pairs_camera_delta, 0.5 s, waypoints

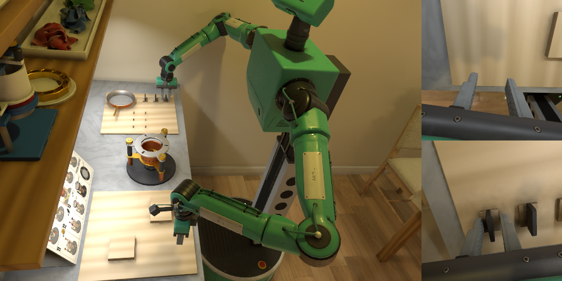R -256 -244 1740, -15 75 65, -97 0 -22, 26. L -101 314 1025, -14 75 64, 1 -65 76, 42. Base. Camera 1015, 14 -75 -65

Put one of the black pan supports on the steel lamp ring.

R: position x=+0 y=+1 z=+1 grip=-25 | L: position x=+0 y=+0 z=+0 | base forward=+0 left=+0 turn_left=+0.0
